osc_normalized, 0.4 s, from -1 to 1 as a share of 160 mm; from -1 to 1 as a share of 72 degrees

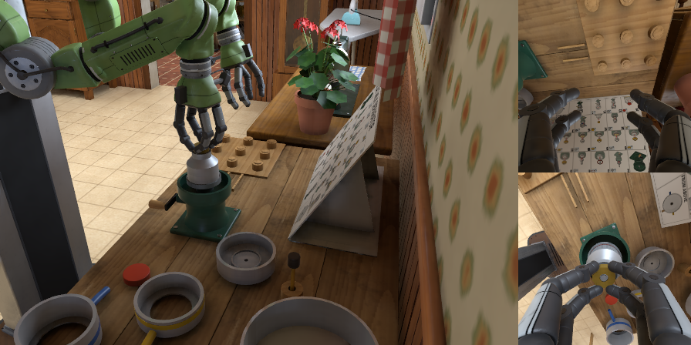R 471 51 198, 0 0 -100, 98 -22 0, 11, tips 19 -14 146, 18 13 145, -18 9 144, -18 -11 144. L 438 342 205, 34 0 -94, 0 100 0, 69, tips 19 43 146, 18 -43 146, -18 -43 146, -18 42 146. Base. Camera 924 -623 574, -37 79 -48, 90 43 1

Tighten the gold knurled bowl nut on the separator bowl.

[0.000, 0.001, -0.003, -0.001, 0.002, -0.003, 0.81, 0.005, -0.066, 0.016, 0.000, 0.102, 0.036, 0.000, 0.105, 0.034, 0.000, -0.097, 0.034, 0.000, 0.000, 0.000, 0.000, 0.000, 0.000, -0.11, 0.000, 0.000, 0.000, 0.000, 0.000, 0.000, 0.000, 0.000, 0.000, 0.000, 0.000, 0.000, 0.000, 0.000, 0.000]
